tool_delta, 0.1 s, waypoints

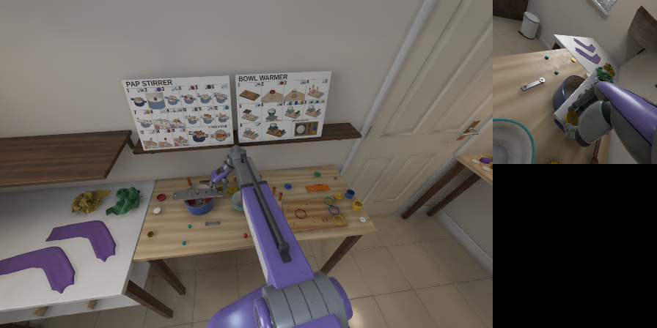R -140 781 633, 0 100 0, -94 0 -33, 21, tips 15 29 122, 23 64 123, 6 64 122, -8 30 75, -17 31 67. Base. Camera 892, 0 69 73, 100 0 0

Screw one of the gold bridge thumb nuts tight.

R500500500500500581485t502514496i499493499m500494498r500498494l502498494 B501500500
